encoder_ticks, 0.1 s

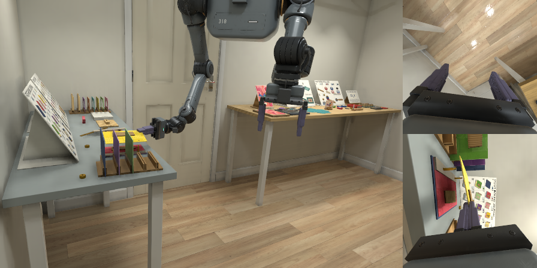R joints -30 -7 6 75 27 42 98, 295 -365 71, 88 -48 -3, 10 11 99, 1. L joints 26 -4 8 80 -27 -107 20, 565 234 227, 0 0 -100, 0 100 0, 94. Torso joints 698. Base. Camera 1318 238 397, -92 -28 -27, -31 95 6
1701,1968,2120,2903,2355,2523,3166,1,2342,2000,2143,2958,1746,834,2274,94,698,0,0,2048

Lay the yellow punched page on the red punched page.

1714,1965,2128,2884,2352,2525,3172,0,2342,2000,2143,2957,1746,833,2274,94,698,0,0,2048
